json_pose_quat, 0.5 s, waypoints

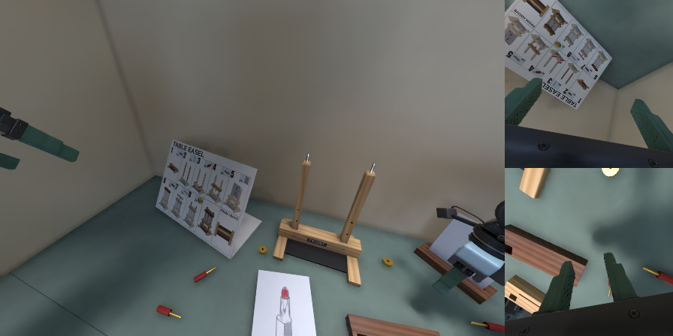R 429 -432 118, -5 21 -98, 41 -89 -21, 37. L 486 362 406, 57 -14 -81, 4 99 -15, 110. Base. Camera 220 0 546, 86 0 -52, 0 -100 0
{"right": {"position": [0.429, -0.432, 0.118], "rotation": [0.110, -0.971, -0.212, 0.000], "gripper": 0.037}, "left": {"position": [0.486, 0.362, 0.406], "rotation": [0.297, -0.004, 0.952, -0.076], "gripper": 0.110}, "base": [0.000, 0.000, 0.000]}

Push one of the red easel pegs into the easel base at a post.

{"right": {"position": [0.371, -0.474, 0.062], "rotation": [-0.002, -0.990, -0.070, 0.122]}}
